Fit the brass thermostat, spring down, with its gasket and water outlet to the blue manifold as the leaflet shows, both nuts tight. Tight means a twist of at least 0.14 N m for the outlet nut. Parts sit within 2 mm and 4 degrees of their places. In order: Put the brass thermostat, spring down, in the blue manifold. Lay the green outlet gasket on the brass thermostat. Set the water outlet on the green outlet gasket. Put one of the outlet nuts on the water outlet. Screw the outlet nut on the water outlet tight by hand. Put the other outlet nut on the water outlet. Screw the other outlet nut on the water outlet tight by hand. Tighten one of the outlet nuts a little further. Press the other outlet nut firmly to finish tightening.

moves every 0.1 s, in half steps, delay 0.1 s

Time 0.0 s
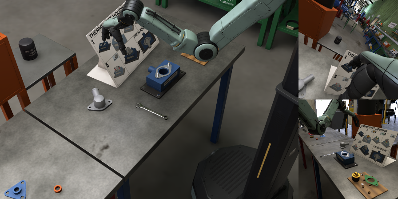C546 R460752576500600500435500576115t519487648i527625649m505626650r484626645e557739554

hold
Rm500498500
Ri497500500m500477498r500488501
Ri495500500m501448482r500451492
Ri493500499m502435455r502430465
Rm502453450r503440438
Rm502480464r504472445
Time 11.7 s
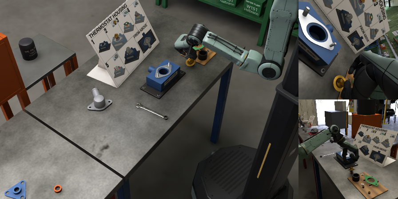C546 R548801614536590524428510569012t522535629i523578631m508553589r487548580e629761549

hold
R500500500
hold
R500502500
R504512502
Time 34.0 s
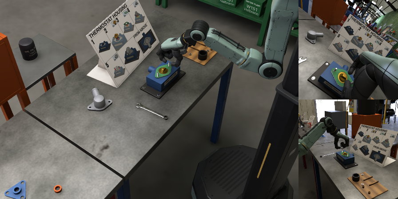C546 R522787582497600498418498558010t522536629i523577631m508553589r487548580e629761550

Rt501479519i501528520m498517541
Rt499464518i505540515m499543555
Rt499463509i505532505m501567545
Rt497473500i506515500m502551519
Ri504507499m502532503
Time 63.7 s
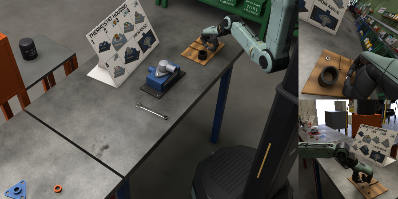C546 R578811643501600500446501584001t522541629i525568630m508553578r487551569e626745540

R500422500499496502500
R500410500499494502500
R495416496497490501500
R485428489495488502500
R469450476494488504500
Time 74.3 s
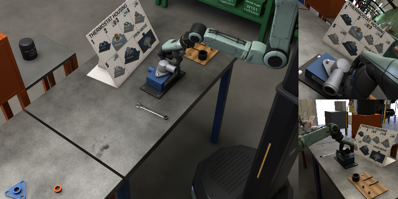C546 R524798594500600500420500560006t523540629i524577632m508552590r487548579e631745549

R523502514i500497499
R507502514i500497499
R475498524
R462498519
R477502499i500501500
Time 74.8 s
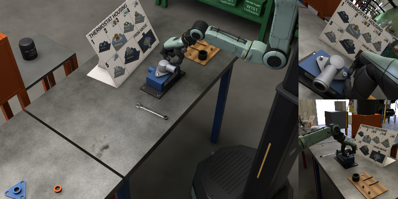C546 R525798599500600500420500560005t522539629i524573630m508552590r487548579e629745549

R492500484
R490498477t504502499
R486500477
R480500481t507503499
R492502484t505504499
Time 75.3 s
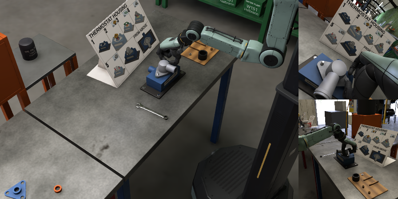C546 R521798596500600500420500560008t521536629i524574630m508552590r487548579e626746550

R516502483
R530502484t500501500
R523500497t499499500
R511498509t498499500
R514500519
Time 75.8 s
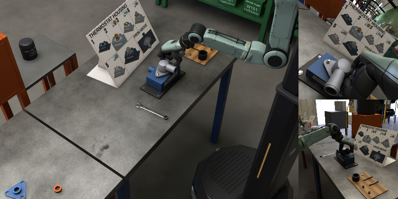C546 R524798593500600500420500560006t524539629i524576631m508552590r487548579e631745549

R518502518i500496499
R524500514i500496499
R509500515i500496499
R477500525
R462498519i500499500
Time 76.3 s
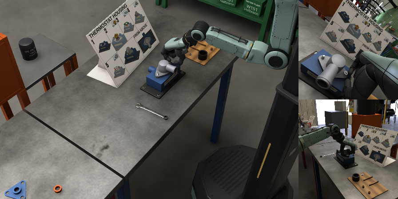C546 R526798598500600500420500560005t523539628i524573630m508552590r487548579e629745549

R477502499i500501500
R489502485
R489498478i500501500
R483498478t506503499
R479500483
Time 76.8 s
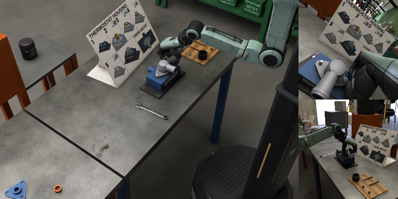C546 R522798598501600500420501560008t518536630i524574630m508552590r487548579e627746550

R493504486t504504499
R520502482t503505498
R535500484t500501500
R525500497t499499500
R513500512t498499501
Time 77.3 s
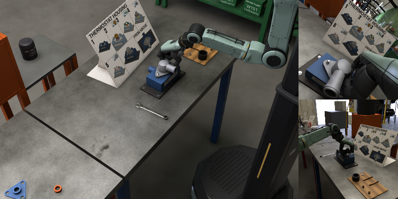C546 R523798593500600500420500560005t524540628i524575631m508552590r487548579e631745549

R512502518
R518502518i500495498
R523502514
R513502510i500496499
R493500512i500496499
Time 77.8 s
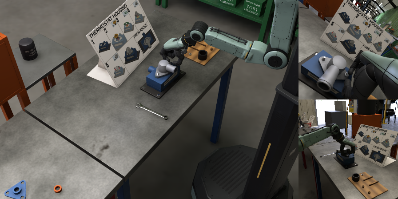C546 R527798597500600500420500560005t522539629i524574630m508552590r487548579e632745547

R482500512i500499500
Ri500501501
hold
R502498501
Ri500501500
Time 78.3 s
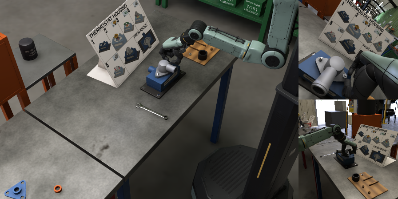C546 R525798599500600500420501560005t522539629i524573631m508552590r487548579e630745548

hold
R496500500
R486502507
R478502511
R485500500502500501500
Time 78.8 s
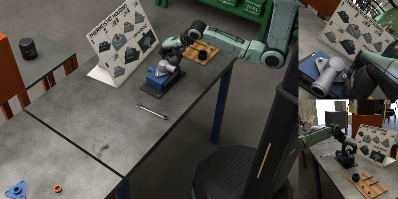C546 R524798599500600500420500560005t522539629i524574631m508552590r487548579e628746549

R493498486
R491500481t503502499
R485502479t504503498
R480502481500500500500t505504498
R484502487t504505498
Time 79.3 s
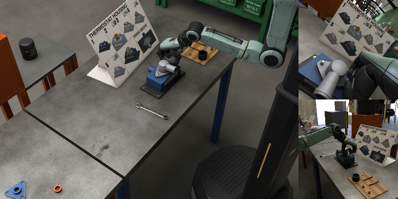C546 R521798596500600501420500560009t521536629i524574631m508552590r487548579e627746550

R506502485
R529500482
R530500491t500499501
R515498506t499498501
R511500515
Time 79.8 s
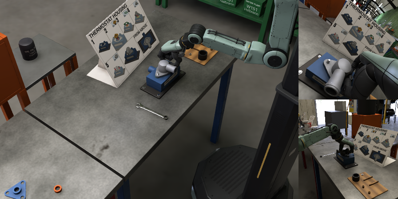C546 R524798593500600501420499560006t524540628i524577632m508552590r487548579e631745549

R516502519
R520504515i500496498
R519504512
R492502518
R461500525
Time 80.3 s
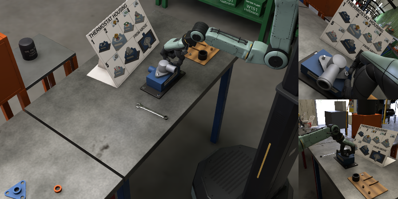C546 R527799598500600500420500560006t523538629i524574630m508552590r487548579e631745548

R465500512i500500501
R486500492i500501501
R491498479
R487498475t504503499
R481498477t507503499
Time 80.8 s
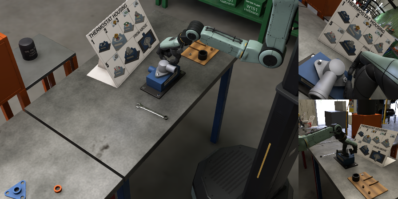C546 R522799598500600500420500560008t517536629i524574631m508552590r487548579e627746550

R481498483t507504499
R502502484t505506498
R527502481t502504499
R530502491t499500500
R517500505
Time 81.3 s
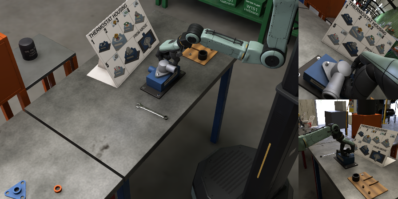C546 R523799593500600501420500560004t525541628i524574631m508552590r487548579e631745549

R511502515t498498500
R514502519
R519500517i500497498
R519500512
R493498517i500497498
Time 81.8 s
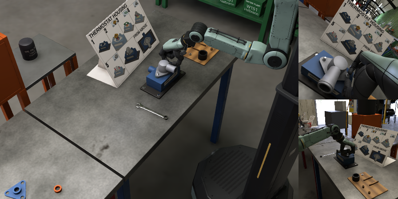C546 R526799597500600501420500560006t522539628i524576631m508552590r487548579e632745548

R464496524i500499500
R468500510i500500501
R484502491i500501501
R491500479
R488498476t505502500
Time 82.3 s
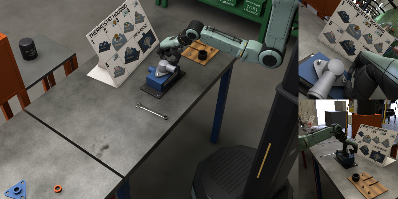C546 R522798600501600501420500560007t518537628i524574631m508552590r487548579e627746550

R484498476t508502500
R481500479500500500500t509503499
R503504482t506505499
R529504482t502503499
R530502491t499500500
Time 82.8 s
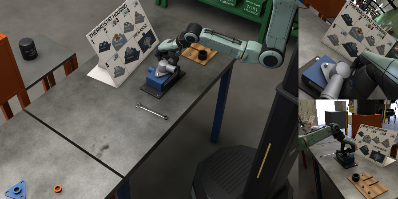C546 R520798594501600501420500560005t524539629i524574631m508552590r487548579e628746550

R517498507t497499500
R513500516
R516502519i500496498
R520502515
R519500512i500496499
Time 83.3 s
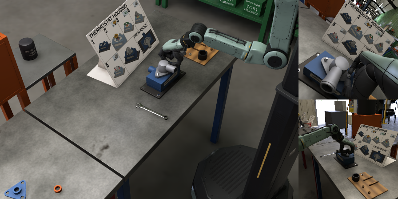C546 R525798596500600501420500560006t522539628i524576631m508552590r487548579e632745548

R492500518i500496499
R464500524
R465500512i500501500
R486500492
R491498481
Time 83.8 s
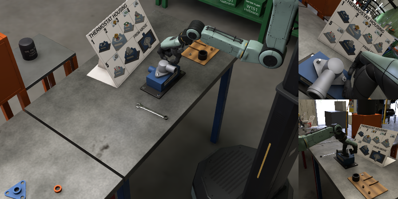C546 R522799600501600500420501560008t519536629i524573630m508552590r487548579e627746550

R488498478t505503499
R482500482
R482502486t506505498
R502502484
R527500481t502505498
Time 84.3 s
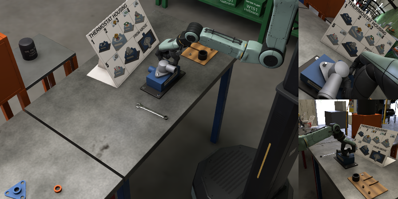C546 R520798595500600501420500560008t523536629i524574630m508552590r487548579e626746550

R530500491t499500500
R517498505t498498501
R511500515t498498501
R514502519i500497499
R519502517i500496499
